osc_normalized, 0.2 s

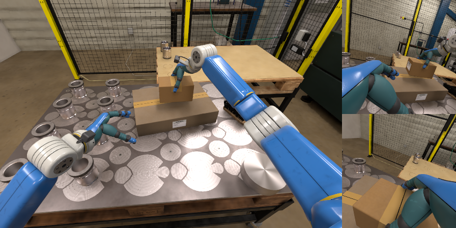R 779 -77 793, -1 42 -91, 100 -1 -2, 96, tips 15 -10 123, 22 107 124, 4 98 126. L 509 102 797, 27 -81 -53, -96 -24 -13, 96, tips 15 12 123, 21 -106 124, 4 -106 125. Base. Head -5 42. Camera 138 -7 1181, 74 -6 -67, -9 -100 0

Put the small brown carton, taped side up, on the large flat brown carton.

[0.134, 0.036, -0.114, 0.000, -0.005, 0.009, -0.71, 0.000, 0.000, 0.000, 0.000, 0.000, 0.000, 0.000, 0.000, 0.000, -0.094, 0.006, -0.122, 0.146, 0.007, -0.139, -1.00, 0.000, 0.000, 0.000, 0.000, 0.000, 0.000, 0.000, 0.000, 0.000, 0.000, 0.000, 0.000, 0.000, 0.000]
